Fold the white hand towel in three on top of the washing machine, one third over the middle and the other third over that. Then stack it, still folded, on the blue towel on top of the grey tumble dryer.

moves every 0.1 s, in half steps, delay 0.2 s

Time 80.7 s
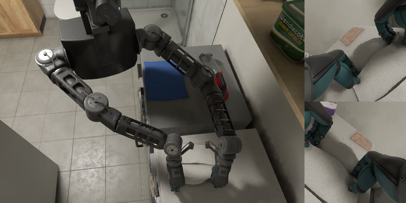C558 R530752302500600502515502401023t514519625i521556626m504559625r488559622e443691363 L572753305500600505517495598001t515468624i521452625m504453625r487453622e563703414

Ri500494498m500495500r500495500
Rm500495500r500495500
Rm500494499r500495500
Rt501508499i500501500m500499499r500495500
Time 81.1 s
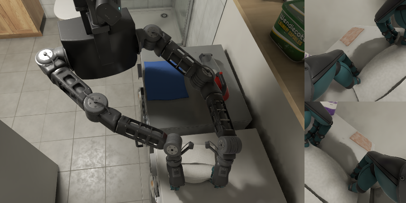C558 R530751302500600502515502401016t514519625i521548625m504552626r488553622e443691363 L572753305500600505517495598001t515468624i521452625m504453625r487453622e563703414

Rt502525494i499491496m500496497
Rt504541486i498482491m501492495
Rt506545478i497476487m501488494
R497508499t506541479
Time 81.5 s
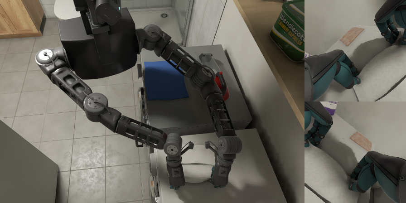C558 R530752302500600502515502401002t515530623i521547624m504548623r488548622e443691363 L572753305500600505517495598001t515468624i521452625m504453625r487453622e563703414

Rt506541478i497475485m500489494
Rt506543478m501488494
Rt506543477
Rt506544477
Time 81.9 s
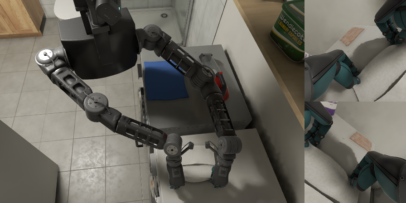C558 R530752302500600501515501401000t515532623i521546624m505546624r488547622e443691363 L572753305500600505517495598001t515468624i521452625m504453625r487453622e563703414

R496510502
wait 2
R495488509494496501500 L498490514494496501500
R495466518487492500500e464490458 L497468526487492500500
R497452526482492500500 L500452536482490500500t507455475
R499450534479492499500t506543476 L500448540478492500500
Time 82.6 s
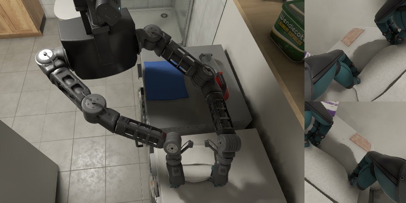C558 R529748303500600496518496402000t515533624i521547625m504546625r488547622e439690358 L572750307501600500514499599001t514468624i521452625m504452626r487453622e566703420

R497460548475494499500e469488473 L500460549473496500500
R495472563473498500500e481500485 L498474559469500500500
R494482570470500499500e488500493 L496482564469500500500
R496490569470500499500e496510500 L498488563469500500500m501515491
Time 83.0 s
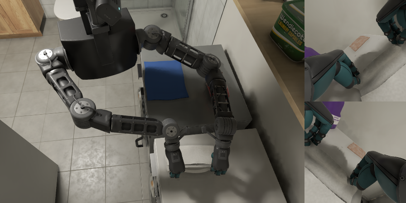C558 R529739313501598478522478405000t515533624i521547625m504546625r488547622e432687353 L571741317502598480510519598001t514468624i521452625m504452626r487453622e575703439

R496508564477500498500e507520505 L497504557473502500500
R496522560482500500500e509524509 L496520555479502499500
R498526555485500501500e513528514 L496526551482500500500
R499528552485500501500e512538516 L497528548482500500500
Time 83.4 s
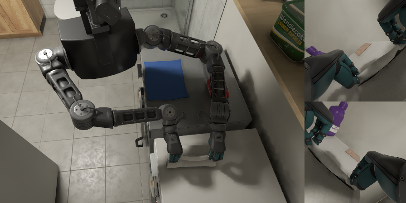C558 R528739326503592460522461411000t515534623i521548625m504547625r488547622e432690353 L571741329503592461511538592001t514467624i521452625m504451626r487453621e579701460

R498528546487500500500e512536516 L500528545487500500500
R497522535488500499500 L498522537489500501500
R500512518 L498512519
hold
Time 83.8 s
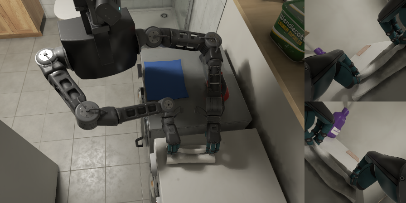C558 R528745336503587451522452415000t515534623i521548625m504547625r488547622e434697356 L570746338503587451511548587000t514467624i521452625m504451627r487453621e579698471

hold
hold
hold
hold
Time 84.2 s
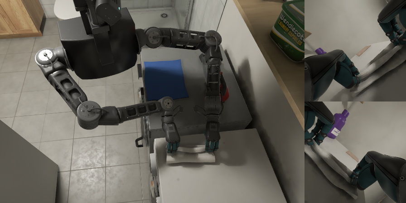C558 R528745336503587450522451416000t515534623i521548625m504547625r488547622e435697357 L570747339503587451511549587000t514467624i521452625m504451627r487453621e579697471

hold
L501502497
hold
L500500500
R502500499
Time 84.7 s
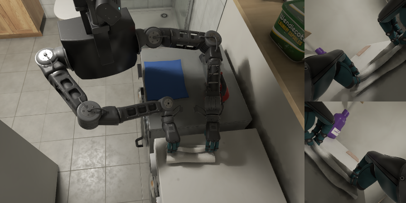C558 R528745336503587451522451415000t515534623i521548625m504547625r488547622e435697356 L570747339503587451511549587000t514467624i521452625m504451627r487453621e579698471

hold
R500500500
hold
Rt506541479i497476486m501488493r500501500 Lt506457478i496525486m501514491r500499500
R501500502498500501500t503525490i499492496m500502498r499510501 L498500501t504473489i499508495m500500496r499490502
Rt500496500i500517501m499524502r498528502 L499500503499502498500t501503499i500483501m499477501r499472502
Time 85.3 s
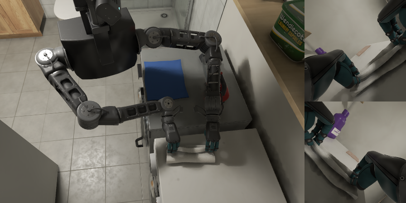C558 R528745336503587451522451415000t515534623i521548625m504547625r488547622e435697357 L570747339503587451511549587001t514467624i521452625m504451627r487453621e579698471

R500500504t500477501i500529501m500532501r500529501 L500500504t500522501i500469501m500473500r500472501
R500500504t500472502i499530499m500526500r501518499 L499500503t501527501i499471499m500477499r501476499
R502500504500498500500t500479501m500515499r501510498 L497500504t500520501i499481499m501485498r501488498
R502500504t500493500i500507499m500506499r501506499 L497500504500502500500t500506500i499494499m500493499
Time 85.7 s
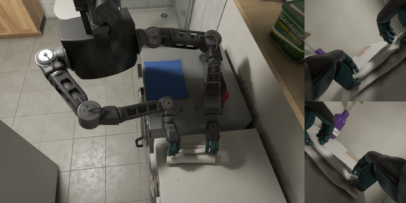C558 R528745337502586450522451416043t515518625i521575626m504576626r487576623e435697357 L570747339503587450512549586043t515482625i521424626m504425626r487423623e579697472

R502500504501498502500t500500499r500505499 L499500503i500499500m500497500
R502498508t500501500 L499498507502502499500
R502490521507500501500 L498490523506502499500
R501480535513500500500 L499480534513502498500
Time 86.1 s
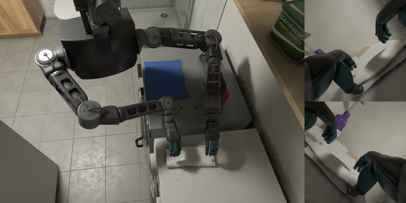C558 R528745338502587450523451416056t515511624i521582625m504582625r487582622e436697357 L570746340503587451513549586056t515488625i521418625m504418625r487418622e579696472

R503470534519500502500 L500470531520502499500
R502462523523500502500 L497462521525504501500
R502456508528500502500 L497454508528504502500
R500458491532498502500 L498456492531502500500
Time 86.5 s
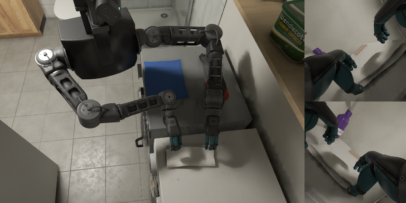C558 R529739345502593462524463410056t515511625i521582625m504582625r487583621e436694357 L570740347502593463515536592056t515488625i521418625m504418625r487418622e579690476

R502470468535498503500e482470482 L499472467534500501500
R503486447535498503500e485460483 L501486448534500501500
R505496437534500501500e485474487 L502498437534502501500
R504508436531500500500 L504508436534502501500
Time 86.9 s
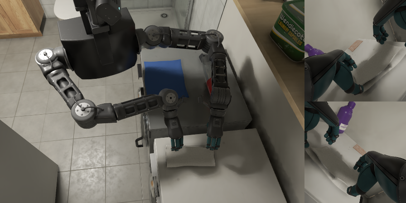C558 R529733340500599487526487404056t515511625i521582625m504582625r487583621e433688353 L569734342501599486516513598056t515488625i521418625m504418625r487418622e580696462

R504526440530500501500 L501526439530500501500
R502538450523500502500e502506504 L500538451522498500500
R500542473512500501500e504502503 L500542473513500498500
R500534491e498504501 L501536493
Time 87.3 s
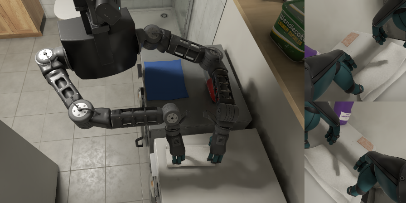C558 R530738328499600509525509404056t515511625i521582625m504582625r487583621e432688353 L569739330499600508516492598056t515488625i521418625m504418625r487418622e576701439

R501520502 L503522501
R500506500499500498500
hold
hold
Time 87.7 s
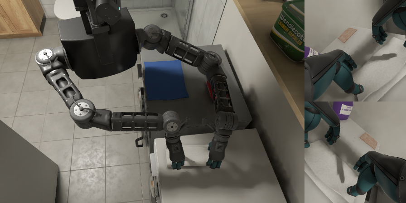C558 R530742327499600510525510404056t515511625i521582625m504582625r487583621e432689353 L570744329500599510516490598056t515488625i521418625m504418625r487418622e575702437

R500506500 L499504498
R501518493 L501516488
R502528486 L502528481
R501530484500502500500 L503532483
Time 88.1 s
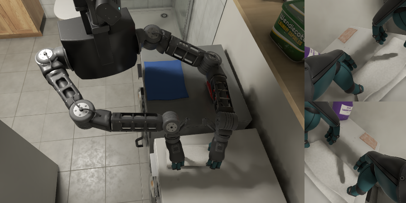C558 R530744326500600510525510404056t515511625i521582625m504582625r487583621e432690353 L570745328500600510516490598056t515488625i521418625m504418625r487418622e574703436

R501528488 L503528488
R502524495 L501522493
R502518499502500499500 L501518497
R500512500 L500512500
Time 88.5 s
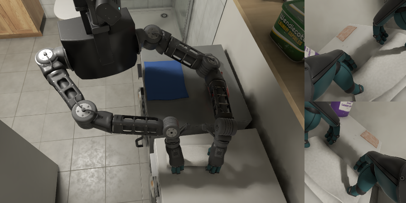C558 R530750324500600510525510404056t515511625i521582625m504582625r487583621e434692354 L570751325500599510516490598056t515489625i521418625m504418625r487418622e573705433

Rt501501500 L500510500
Rt501502500 L499510503
Lt499497500
Rt502503499
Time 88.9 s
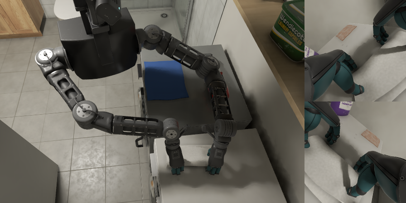C558 R531751323500599511525510404057t514510624i521582625m504582625r487583621e434693355 L570752325500599510516490598057t516490624i521418625m504418625r487418622e572705433

Rt502503500 Lt499496500
Rt502504500
hold
Rt502504500 Lt498496499
Rm501501501 Lt498495499
Rt501507500i500495500m500496500r500495500 Lt499493500i500505500m500505500r500505500
Rt500506500
Ri500495500m500495500r500495500 L499506503i500505500m500505500r500505500
Rt500505500i500495500m500495500r500495500 Lt500499500i500505500m500505500r500505500
Ri500495500m500496500r500495500 Li500505500m500505500r500505500
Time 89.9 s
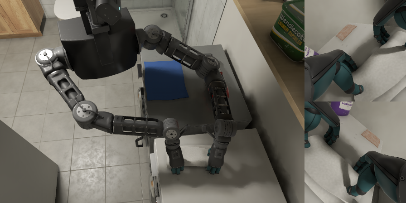C558 R531751324500599511525511404050t514513624i521577625m504578625r487578621e434693355 L571752325500599511516490598050t515488624i521423625m504423625r487422622e572705433

Ri500495500m500495500r500495500 Li500504500m500505500r500505500
Rt501500500i500495500m500496500r500495500 Li500504500m500505500r500505500
R498506501498500501500i500495500m500496500r500495500 Li500504500m500505500r500505500
Ri500495500m500496500r500495500 L499508503i500504500m500505500r500505500
